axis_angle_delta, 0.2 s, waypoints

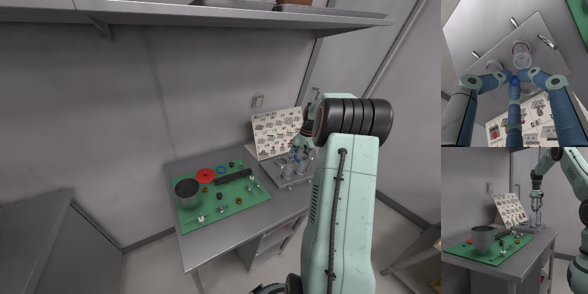R 349 -445 167, -1 1 -100, 97 23 0, 10, tips 0 -12 145, 11 7 146, -12 7 146. Base. Camera 48 167 665, 70 -39 -60, -49 -87 0

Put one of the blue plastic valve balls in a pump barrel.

position: -0.4 -4.2 -0.2; rotation: -0.07 -0.12 0.99 3.5; gripper: 0.0; thumb: 0.0 1.4 -0.8; index: -2.0 -1.1 -1.3; middle: 2.0 -1.1 -1.3
base: 0.0 0.0 0.0
